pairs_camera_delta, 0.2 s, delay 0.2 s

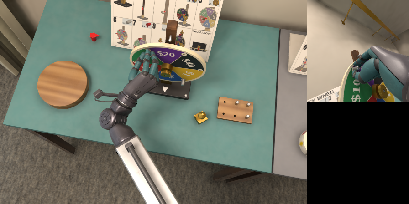R -21 -145 904, 21 -93 31, 69 -9 -72, 15, tips 15 32 122, 24 61 123, 7 63 122, -8 29 66, -18 31 58. Base. Camera 1131, 0 -32 -95

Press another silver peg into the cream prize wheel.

position x=-1 y=+4 z=-1 grip=+10 thumb thumb_x=+0 thumb_y=-5 thumb_z=+0 index index_x=+0 index_y=+7 index_z=+1 middle middle_x=+0 middle_y=+4 middle_z=+0 ring ring_x=-1 ring_y=+2 ring_z=+8 little little_x=+0 little_y=+1 little_z=+11 | base forward=+0 left=+0 turn_left=+0.0
